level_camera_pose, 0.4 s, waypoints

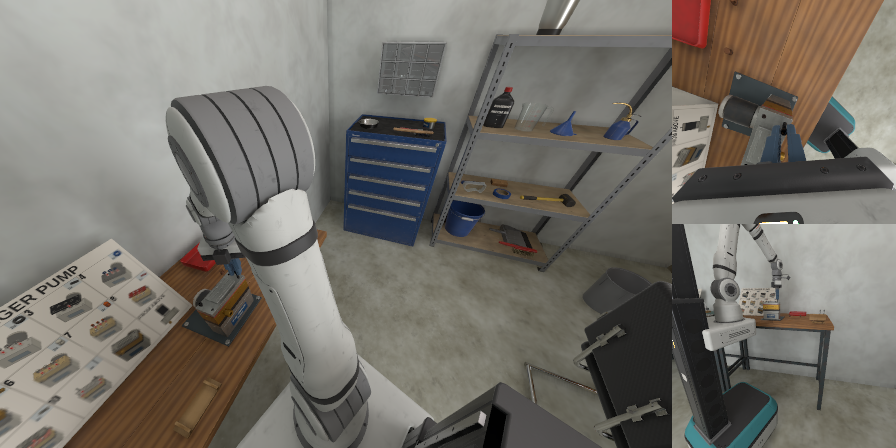R -291 519 409, -2 100 0, 99 2 13, 9. Base. Head -51 40. Camera 1496, 0 64 76, 100 0 0
R427630352498600500599502513009 B500500500 E500500

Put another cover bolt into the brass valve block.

R427631352498600500599502513000
